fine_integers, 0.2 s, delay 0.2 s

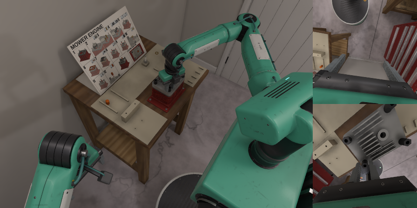R 468 -240 157, 0 0 -100, -40 -92 0, 24. L 420 298 329, 0 0 -100, 0 100 0, 110. Base. Camera 181 337 971, 29 -47 -83, -82 -58 4
46792,-24017,15725,30747,-6375,-16,2398,41992,29823,32926,7,-31399,-11,11000,0,0,0

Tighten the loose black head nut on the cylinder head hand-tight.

46766,-23999,15677,30362,8162,41,2398,41996,29808,32932,6,-31408,-14,11000,11,0,-1
